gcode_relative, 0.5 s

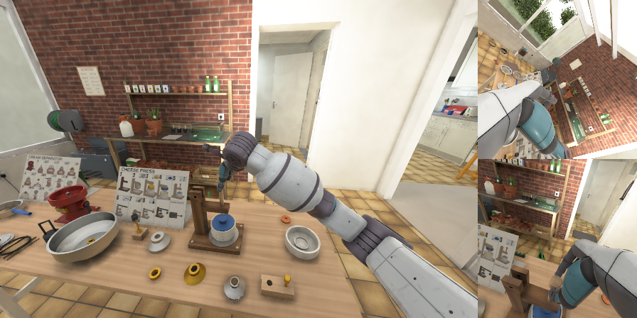R 783 -52 309, 11 32 -94, 94 -35 -1, 13, tips 22 34 153, 23 80 155, 9 56 79. L 567 490 727, 80 -59 -12, -56 -80 20, 119, tips 21 13 152, 30 -130 154, 6 -130 154. Base. Camera 217 -17 673, 90 -17 -40, -18 -98 0

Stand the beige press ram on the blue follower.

T1 G91 G1 X0.2 Y0.0 Z-14.3 A0.0 B0.0 C0.0 S0.0
